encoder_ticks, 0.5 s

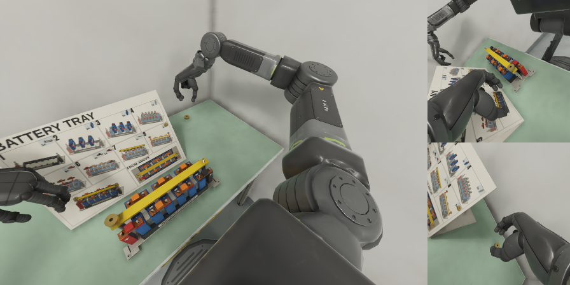R joints 106 64 -93 86 103 -62 -13, 551 -343 204, 0 0 -100, 83 56 0, 35, tips 15 22 124, 24 72 126, 6 72 125, -10 40 66, -21 39 60. L joints 102 53 -91 105 127 -72 -56, 398 146 180, 0 0 -100, 26 96 0, 46, tips 15 -16 124, 24 -77 125, 7 -78 125, -10 -40 66, -21 -39 59. Torso joints 262. Base. Head -42 45. Camera 85 -55 530, 48 -47 -74, -67 -74 4
3258,2774,988,3023,3221,1339,1897,35,15,22,124,24,72,126,6,72,125,-10,40,66,-21,39,60,3213,2646,1013,3243,3491,1225,1407,46,15,-16,124,24,-77,125,7,-78,125,-10,-40,66,-21,-39,59,262,0,0,2048,1571,2561

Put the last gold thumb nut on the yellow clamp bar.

3149,2648,993,2756,3242,1414,1795,49,15,15,124,24,79,126,6,78,125,-10,40,65,-21,40,59,3243,2587,991,3426,3424,1367,1621,46,15,-16,124,24,-77,125,7,-78,125,-10,-40,66,-21,-39,60,262,0,0,2048,1573,2561
